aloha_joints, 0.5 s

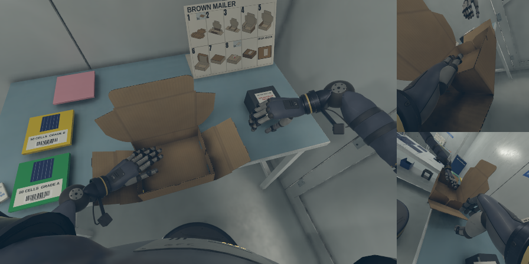R joints 42 46 -52 84 118 -72 -82, 481 -155 942, -6 38 -92, -12 92 38, 40, tips 15 19 124, 21 74 126, 4 75 126, -13 75 121, -28 77 109. L joints -36 18 11 112 83 -44 -71, 321 219 804, 28 -33 -90, -73 54 -42, 29, tips 55 -104 75, 26 -143 97, 4 -153 102, -17 -145 98, -41 -120 87. Torso joints 779. Base. Head 7 58. Camera 116 7 1475, 52 6 -85, 12 -99 0
[-0.629, 0.316, 0.184, 1.960, 1.447, -0.773, -1.246, 0.31, 0.055, -0.104, 0.075, 0.026, -0.143, 0.097, 0.004, -0.153, 0.102, -0.017, -0.145, 0.098, -0.041, -0.120, 0.087, 0.735, 0.799, -0.900, 1.465, 2.058, -1.249, -1.425, 0.42, 0.015, 0.019, 0.124, 0.021, 0.074, 0.126, 0.004, 0.075, 0.126, -0.013, 0.075, 0.121, -0.028, 0.077, 0.109, 0.779, 0.000, 0.000, 0.000, 0.119, 1.019]

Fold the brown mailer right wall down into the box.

[-0.621, 0.315, 0.180, 1.938, 1.454, -0.778, -1.249, 0.32, 0.058, -0.103, 0.075, 0.027, -0.143, 0.098, 0.004, -0.153, 0.102, -0.017, -0.145, 0.098, -0.041, -0.121, 0.088, 0.803, 0.466, -0.923, 0.796, 2.072, -1.564, -1.894, 0.41, 0.015, 0.020, 0.124, 0.021, 0.074, 0.125, 0.004, 0.075, 0.126, -0.013, 0.075, 0.121, -0.027, 0.076, 0.109, 0.778, 0.000, 0.000, -0.001, 0.119, 1.019]
